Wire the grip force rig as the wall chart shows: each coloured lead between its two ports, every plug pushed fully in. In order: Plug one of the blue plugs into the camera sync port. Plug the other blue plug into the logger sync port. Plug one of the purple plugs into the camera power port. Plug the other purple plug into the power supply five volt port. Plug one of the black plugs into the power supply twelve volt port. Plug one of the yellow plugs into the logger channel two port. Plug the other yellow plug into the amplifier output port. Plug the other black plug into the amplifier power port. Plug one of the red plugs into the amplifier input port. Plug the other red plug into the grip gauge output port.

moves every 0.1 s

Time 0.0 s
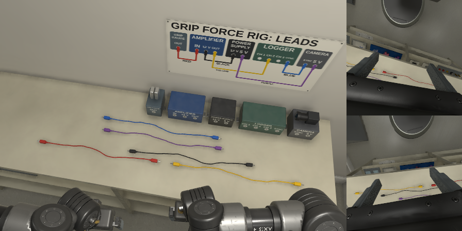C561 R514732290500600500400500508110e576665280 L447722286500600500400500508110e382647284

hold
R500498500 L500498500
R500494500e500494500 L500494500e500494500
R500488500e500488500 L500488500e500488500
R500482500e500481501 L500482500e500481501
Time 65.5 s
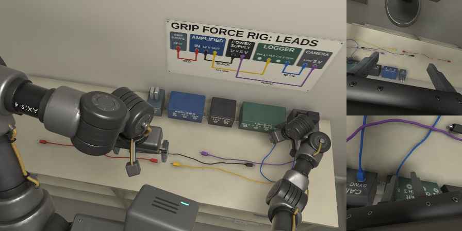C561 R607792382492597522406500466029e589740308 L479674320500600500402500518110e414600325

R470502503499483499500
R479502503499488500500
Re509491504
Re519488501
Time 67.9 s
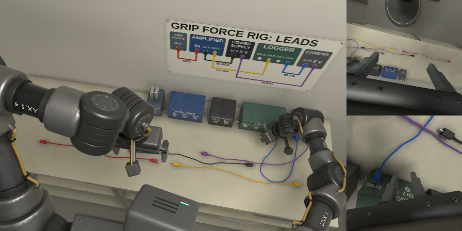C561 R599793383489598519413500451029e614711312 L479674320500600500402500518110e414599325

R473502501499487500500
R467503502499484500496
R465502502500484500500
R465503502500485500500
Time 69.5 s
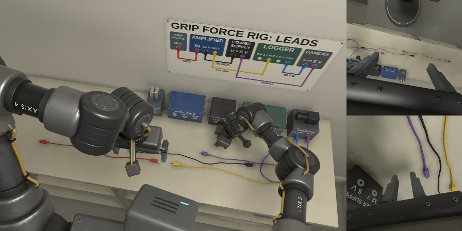C561 R546797381478597510462500408028e592714325 L479674320500600500402500518110e414599325

R473505481500496501500
R477505479500497502500
R482504481
R487503484500499501500
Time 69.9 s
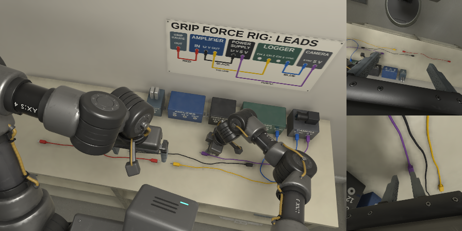C561 R537799374476597509466500406028e592718323 L479674320500600500402500518110e414599325

R491503488
R495501494
hold
hold
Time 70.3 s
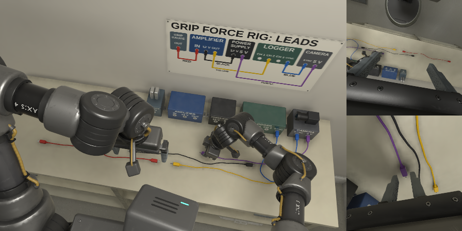C561 R534799371476597509466500406028e592720322 L479674320500600500402500518110e414599325

hold
R500503500500499500500
R500507500
R499511500500498500500
R499513500
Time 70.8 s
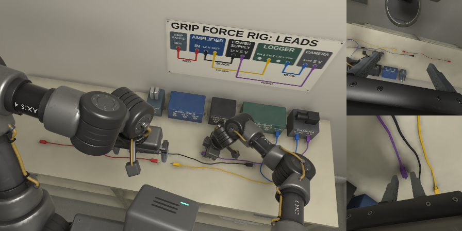C561 R534802371476597508467500405028e591721322 L479674320500600500402500518110e414599325

R498513501500498500500
R499512500
R499508500
R500506500500499500500
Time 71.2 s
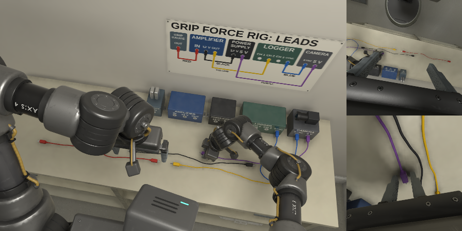C561 R534806371475597508469500405028e589722322 L479674320500600500402500518110e414599325

hold
hold
R500500500
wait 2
R500500500501500500493
hold
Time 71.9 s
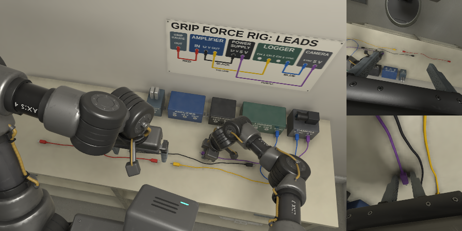C561 R534807371475597508470500405028e589723322 L479674320500600500402500518110e414599325

R500500500500500500500
R500500500500500500493
hold
R500500500500500500495
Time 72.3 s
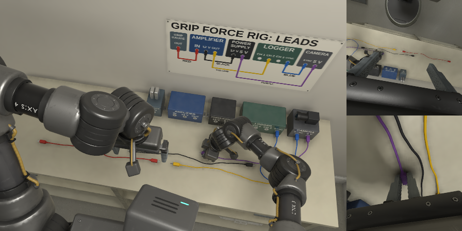C561 R534807371475597508470500405014e589723322 L479674320500600500402500518110e414599325

hold
R500500500500500500495
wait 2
R500490502500503500500
R500481505500506500500
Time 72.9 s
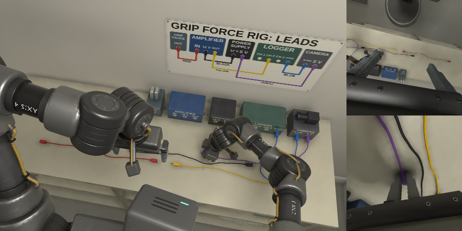C561 R534806371475597508469500405013e589723322 L479674320500600500402500518110e414599325

R500476510500510500500
R501481512500512500500
R503486515500514500500
R505490516500515500500e498492505
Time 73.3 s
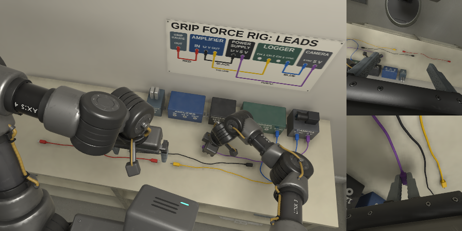C561 R534799376477597512455500411013e589720323 L479674320500600500402500518110e414599325

R507492517500516500500
R508493517500516500500
R509495517500517500500
R509495517500517500500
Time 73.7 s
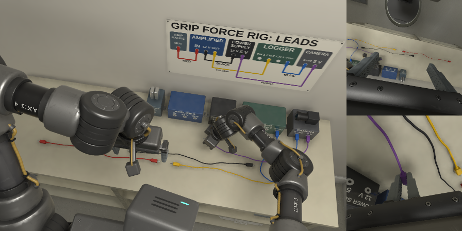C561 R537796382480597516437500422013e588717325 L479674320500600500402500518110e414599325

R509497516500517500500
R509497515500517500500
R508499512500516500500
R508499509501516500500
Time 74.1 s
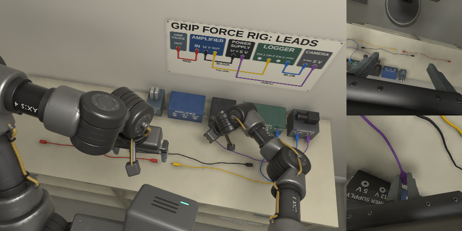C561 R541795388484597520422500438013e587717326 L479674320500600500402500518110e414599325

R508500508501516500500
R509501507500516500500
R509501506500516500500
R509501504500516500500
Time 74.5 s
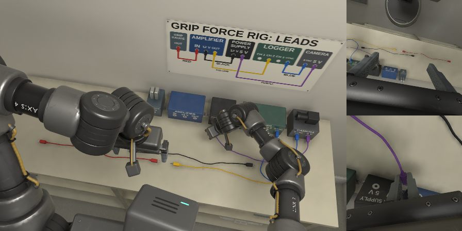C561 R544795391488597523410500456013e586718326 L479674320500600500402500518110e414599325

R509501504500517500500
R509502504500517500500
R509502504500516500500
R510502504500516499500
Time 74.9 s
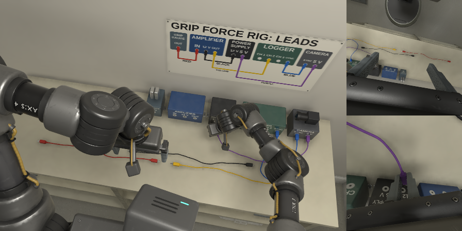C561 R547796392493597525403500477013e586719325 L479674320500600500402500518110e414599325

R511502505500516499500
R511502505500516500500
R513503506500516500500
R513503506500516500500
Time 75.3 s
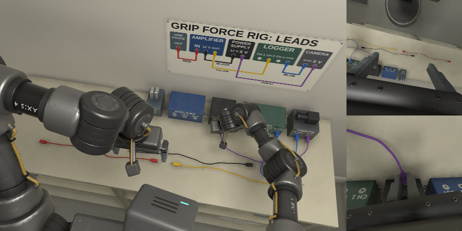C561 R552797394499597526400500498013e585720325 L479674320500600500402500518110e414599325

R513504507500515500500
R512504506500512500500
R510504505501509500500
R507502504501507500500
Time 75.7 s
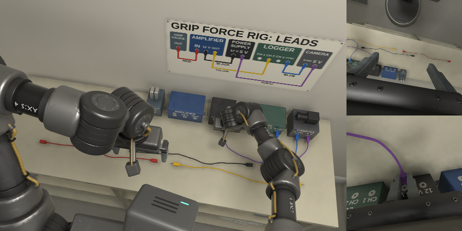C561 R556798396503597526401500514013e583720326 L479674320500600500402500518110e414599325

R504501502
hold
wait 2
R500500500
R500500501
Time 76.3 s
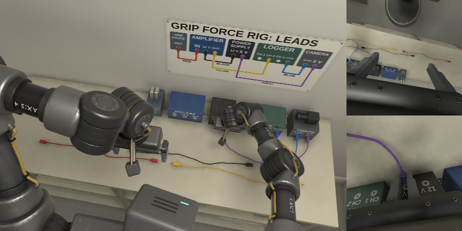C561 R557799397504596526402500518013e583720326 L479674320500600500402500518110e414599325

R501500503
R501500505
R501500505
R501500505
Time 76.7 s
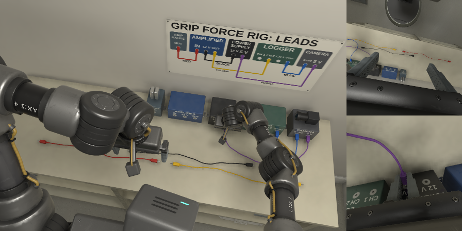C561 R558799399505596526402500518013e582719327 L479674320500600500402500518110e414599325

R501499505
R501499506500500500500
R501499506
R501500506
